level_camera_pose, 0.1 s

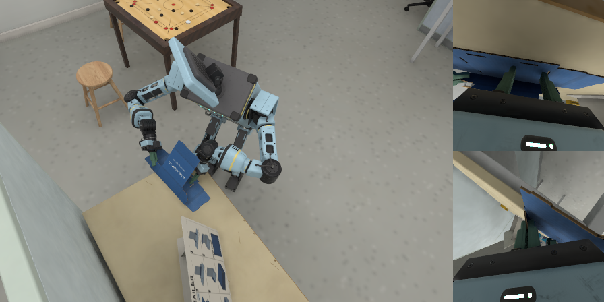R -319 1377 819, 22 41 -88, 50 73 47, 3. L -139 1382 744, -52 76 -39, 60 0 -80, 50. Base. Camera 2251, 3 83 55, 100 -4 0
R420844455522541412550573547003 L465846436448576461560500420050 B500500500

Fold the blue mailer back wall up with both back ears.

R420844454527547416557563553000 L465847436449577462560500420050
